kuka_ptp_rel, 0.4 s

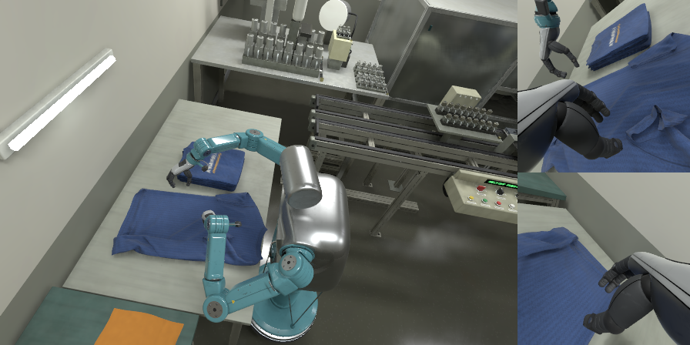R joints 91 39 -70 90 69 -65 32, 631 -146 156, -2 14 -99, 94 35 3, 50, tips 15 15 124, 21 79 125, 4 79 125. L joints 62 24 -42 127 56 -98 20, 435 47 143, 0 0 -100, -60 80 0, 40, tips 15 -19 124, 21 -75 126, 4 -75 126. Torso joints 223. Base. Camera 267 682 1219, 1 -69 -73, -98 -15 13

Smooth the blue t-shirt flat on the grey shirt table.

R: PTP_REL {A1 0.86, A2 -9.70, A3 -3.90, A4 -20.60, A5 -3.63, A6 3.72, A7 -5.01}
R: GRIP(50.0)
L: PTP_REL {A1 -1.86, A2 -1.35, A3 -9.79, A4 8.39, A5 -11.17, A6 -3.21, A7 16.45}
L: GRIP(40.4)
